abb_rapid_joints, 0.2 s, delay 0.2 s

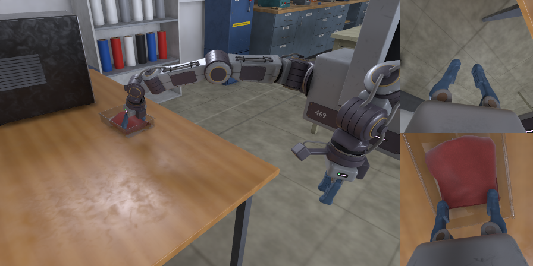R joints 103 31 -21 34 8 -54 40, 460 -609 798, 1 -39 -92, -99 -15 5, 72. L joints 148 15 48 118 41 -36 -44, 336 91 894, 5 -7 -100, -81 -59 0, 22. Torso joints 338. Base. Camera 806 260 1287, -52 -68 -51, -80 60 1
T_ROB_R: MoveAbsJ [103.1,31.2,-21.4,33.8,7.9,-53.9,40.5], vmax, fine, tool0;
T_ROB_R: g_MoveTo 71.9;
T_ROB_L: MoveAbsJ [148.1,15.5,48.3,117.8,40.7,-36.3,-43.9], vmax, fine, tool0;
T_ROB_L: g_MoveTo 22.0;
Set_torso [338.2];
Set_base [0.0,0.0,0.0];

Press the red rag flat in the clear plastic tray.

T_ROB_R: MoveAbsJ [97.6,32.0,-19.2,28.2,6.9,-54.8,42.2], vmax, fine, tool0;
